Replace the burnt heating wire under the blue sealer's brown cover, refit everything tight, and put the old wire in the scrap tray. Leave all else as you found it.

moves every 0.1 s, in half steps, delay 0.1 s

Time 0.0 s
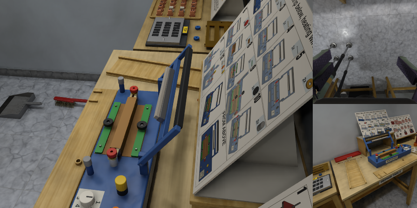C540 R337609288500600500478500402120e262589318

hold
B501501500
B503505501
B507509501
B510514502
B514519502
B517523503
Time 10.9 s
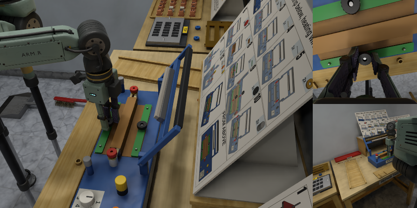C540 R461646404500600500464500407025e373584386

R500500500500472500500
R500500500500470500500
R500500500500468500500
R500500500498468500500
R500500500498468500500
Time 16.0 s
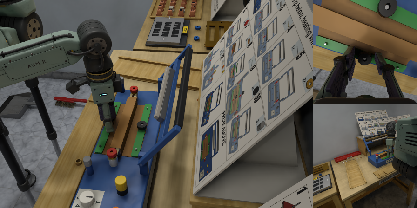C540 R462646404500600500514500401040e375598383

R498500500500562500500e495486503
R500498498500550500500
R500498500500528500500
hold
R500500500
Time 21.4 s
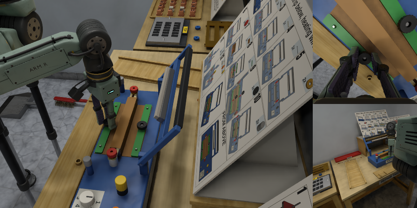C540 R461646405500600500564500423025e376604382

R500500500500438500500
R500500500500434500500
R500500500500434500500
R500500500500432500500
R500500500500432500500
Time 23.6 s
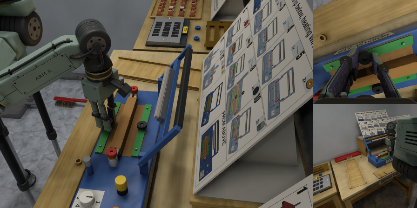C540 R461646405500600500549500587025e380616382

R500500500e500500500
hold
hold
hold
hold
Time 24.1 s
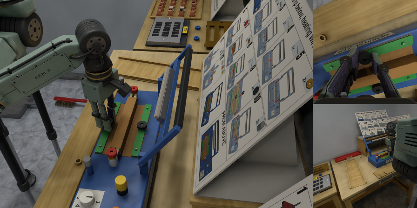C540 R461646405500600500549500587025e379616382

hold
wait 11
R500500500500500500514
hold
hold
hold
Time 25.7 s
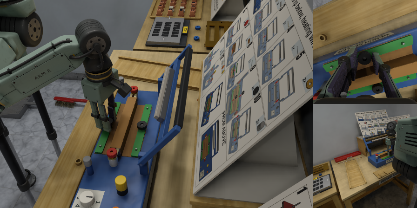C540 R461646405500600500549500587033e379616382

hold
hold
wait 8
R500500500500528500494
R500500500500558500500e473410502
R500500500500574500500e463366508
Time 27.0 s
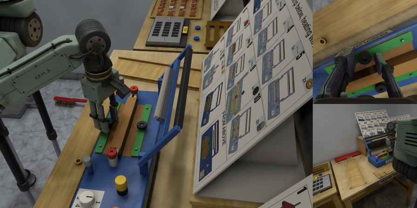C540 R461646405500600501561500579037e379616382

R496498499500580500500e477414509
R500500498500588500500
R502498498500590500500e495476503
R500500500500592500500
R498500500500596500500e492474507
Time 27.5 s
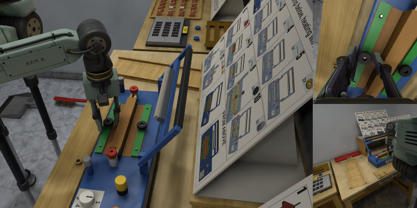C540 R461646405499600500599501511033e374595383

R498500500500598500500
R500500500500598500500e494472507
R502500502500598500500
R502498500500596500500e497488503
R500500500500594500500
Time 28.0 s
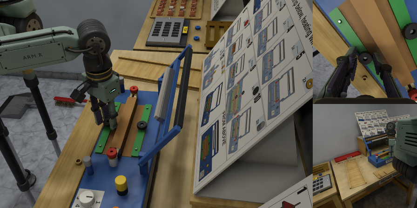C540 R461646405500600500568500427033e373588385

R500500500500594500500
R500498502500588500500e496472507
R500500500500582500500
R500500500500578500500e498472508
R500500500500568500500
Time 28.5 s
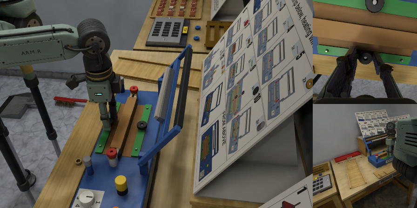C540 R461646405500600500491500400033e373583387

R500500500500538500500
R500500500500512500500
hold
hold
R500500500500500500467
hold
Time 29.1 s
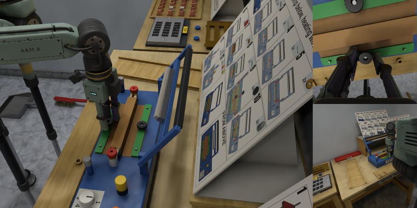C540 R461646405500600500467500406033e373580388

hold
hold
R500500502
hold
hold
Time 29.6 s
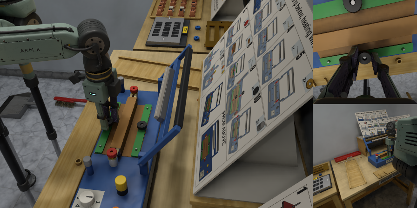C540 R461646404500600500467500406025e372580388

R500500500
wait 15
R500500500500500500500
hold
hold
hold
hold
R500500500500500500514
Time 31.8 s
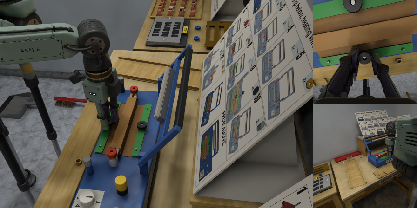C540 R461646404500600500467500406025e373580388

hold
hold
hold
hold
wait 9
Re500508498
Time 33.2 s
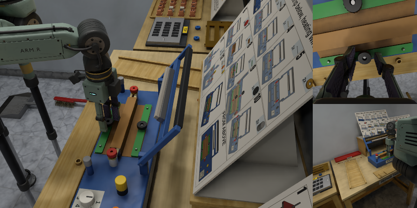C540 R461646404500600500467500406039e373580388

Re503538488
Re505570479
Re509584477
Re514584483
Re519582488
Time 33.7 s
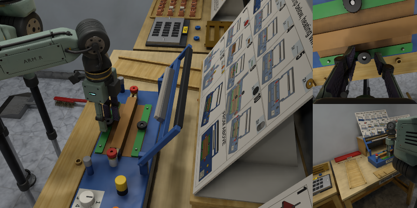C540 R461645404500600500467500406039e373593384

Re523584491
hold
Re517546498
Re527572500
Re534588503
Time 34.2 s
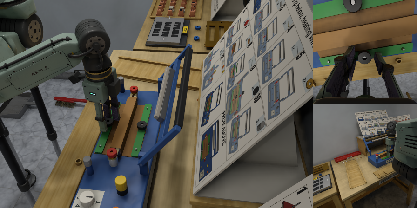C540 R461646405500600500467500406039e378611382

Re523554505
hold
hold
hold
hold
hold
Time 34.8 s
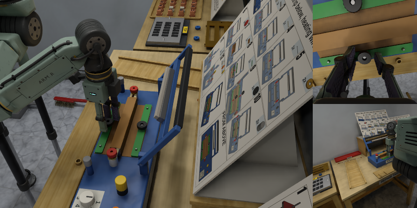C540 R461646404500600500467500406039e382623383

R500500500500502500500
R500500500500504500500
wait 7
R500500500500500500461
hold
hold
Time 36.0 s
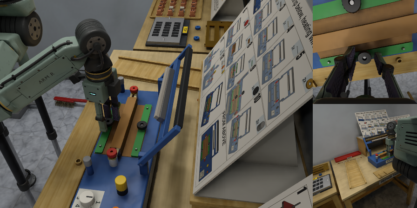C540 R461646404500600500465500406039e382623383

hold
hold
hold
hold
hold
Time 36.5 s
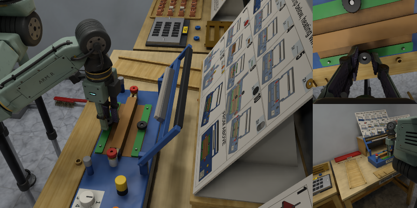C540 R461646405500600500465500406025e382623383

hold
hold
hold
hold
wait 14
R500500500500492500500
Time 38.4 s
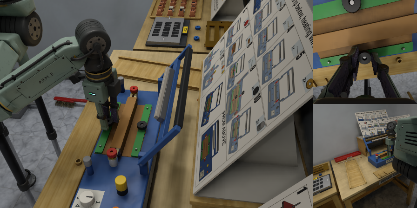C540 R461646404500600500465500406025e382623383

R500500500500464500500
R500500500500436500500
R500500500500424500500
R500500500500420500500
R500500500500422500500
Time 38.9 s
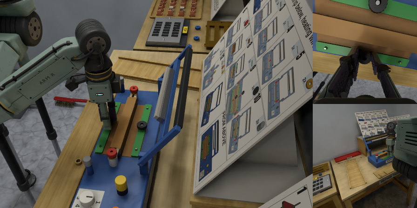C540 R461646404500600500513500401025e383624383

R500500500500422500500
R500500500500422500500
R500500500500420500500
R500500500500422500500
R500500500500422500500
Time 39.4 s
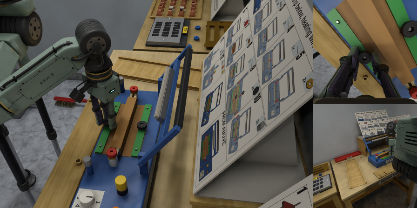C540 R461646404500600500577500436025e383624383

R500500502500422500500
R500500502500422498500
R500500500500422498500
R500500500500422500500
R500500500500422500500
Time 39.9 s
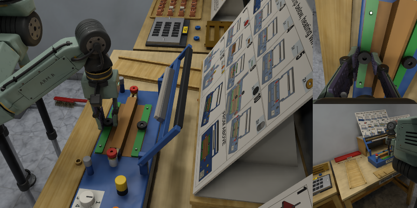C540 R461646404500600500600500505025e383625383

R500500500500420498500
R500500500500420498500
R500500502500420500500
R500500502500422498500
R500500500500422498500
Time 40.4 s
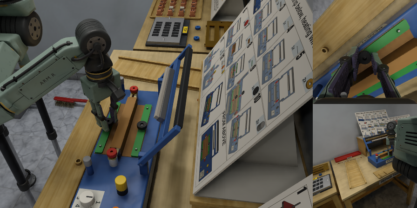C540 R461645405500600500569500572025e383625383

R500500500500430500500
R500500500500460500500
R500500500500486500500
hold
hold
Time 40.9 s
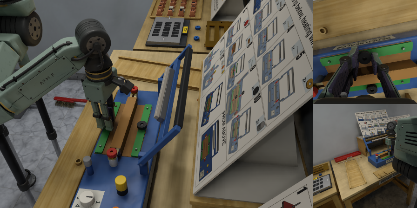C540 R461645405500600500534500594025e383625383

hold
hold
R500498500e496490499
hold
R500500500
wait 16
R500500500500500500514
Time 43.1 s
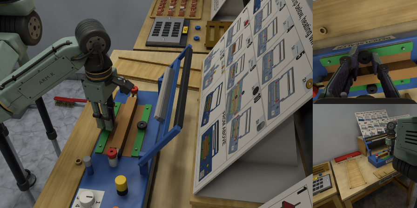C540 R461645405500600500535500594025e383624383

hold
hold
hold
hold
hold
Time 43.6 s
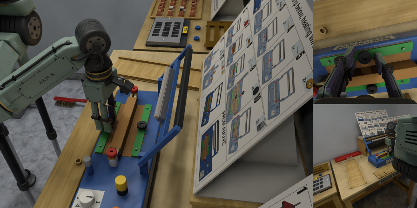C540 R461645405500600500535500594039e383624383

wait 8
R500500500500526500494e479456495
R498498500500554500500e464414494
R498498500500570500500e460390497
R500500500500576500500e464376506
R500500500500580500500e473396512
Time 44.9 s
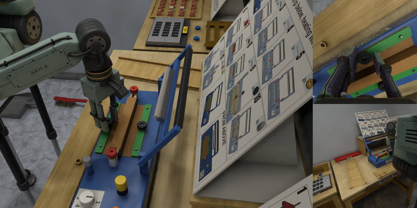C540 R461646405500600500569500573033e377608382

R498498500500584498500e483440511
R500498498500586498500
R500500498500590498500e495474505
R500502500500592500500
R500500500500592500500e498472508
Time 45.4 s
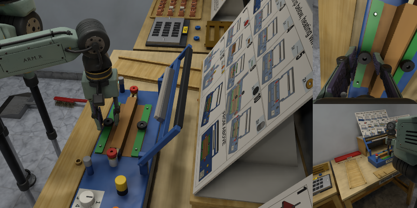C540 R461646405500600499600500499033e373591384

R500500500500592500500e499486504
R500500500500594500500
R500500500500594500500
R500500500500592500500e498476508
R500500500500588500500
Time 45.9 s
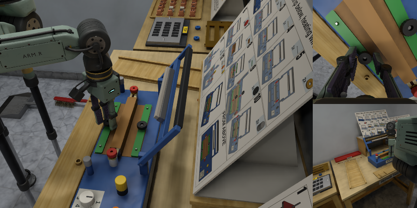C540 R461646405500600499562500422033e373587385

R500500500500586500500e498472508
R500500498500582498500
R500500500500576500500
R500500500500570500500e502504498
R500500500500562500500
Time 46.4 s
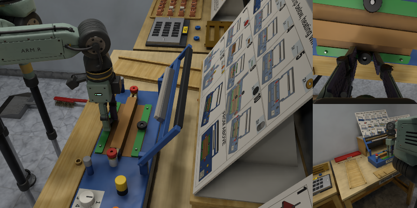C540 R461646405499600499490499400033e373580387

R500500500500538500500
R500500500500514500500
hold
hold
R500500500500498500467
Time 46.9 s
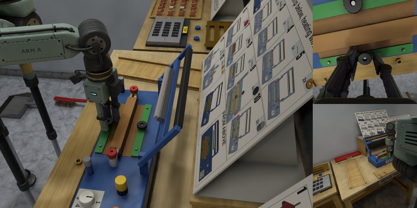C540 R461646405500600500467499406033e373580387

hold
hold
hold
hold
hold
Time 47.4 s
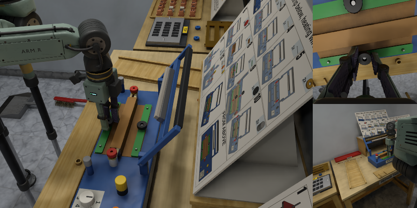C540 R461646404500600499468499405026e373580387

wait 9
R500500500
hold
hold
hold
hold
hold
hold
hold
R500500500500494500500
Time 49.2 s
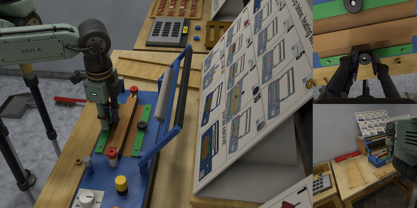C540 R461646404500600499468499405025e373580387

R500500500500482500500
R500500500500472500500
R500500500500468500500
R500500500500470500500
R500500500502470500500
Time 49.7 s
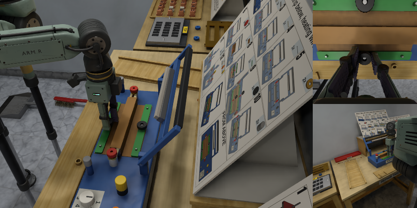C540 R461646404500600499488499401025e373583386

R500500500502470500500
R500500500500468500500
R500500500500470500500
R500500500502470500500
R500500500502470500500
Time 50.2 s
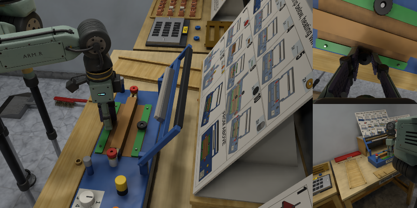C540 R461646404500600499517499401025e373586385

R500500500500470500500
R500500500500470500500
R500500500500470500500
R500500500500470500500
R500500500500470500500
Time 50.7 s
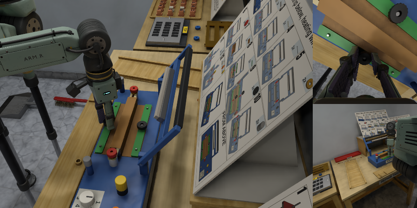C540 R461646405500600499544499410025e374590385

R500500500500468500500
R498500500500468500500
R498500500500476500500
hold
hold
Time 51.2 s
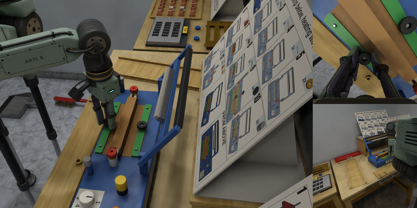C540 R461646405500600499566499425025e374593384

R500500500500496500500
R500500500500470500500
R498500500502442502500
R498500500500428502500
R498500500500428500500
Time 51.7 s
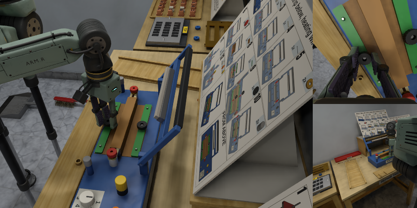C540 R461646405500600500585500448025e374595383

R500500500500428500500
R500500500500426502500
R500500500500428502500
R500500500500426502500
R498500500500426502500
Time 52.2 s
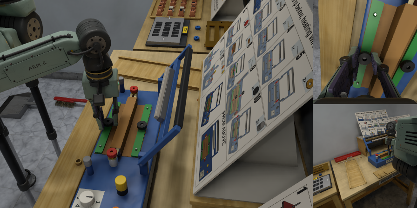C540 R461646405500600500599500514025e376602382

R498500500500428502500
R498500500500428502500
R500500500500428502500
R500500500500428502500
R500500500500428502500
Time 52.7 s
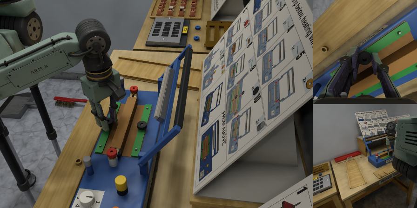C540 R461646405500600500567500574025e377608382

R500500500500432500500
R500500500500456500500
hold
hold
hold
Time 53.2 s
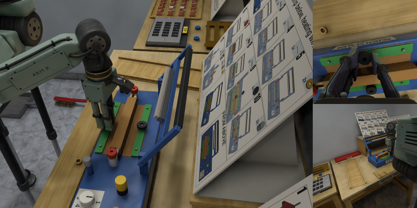C540 R461646405500600500533500594025e378611382

hold
R500498500e497490497
hold
R500496500e494482499
R500500500e500500500
hold
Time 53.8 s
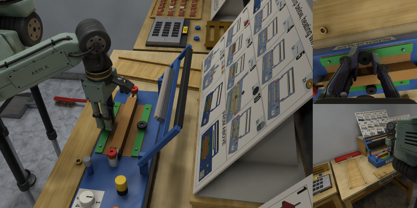C540 R461646405500600500533500594025e377609382

hold
hold
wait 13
R500500500500500500514
hold
hold
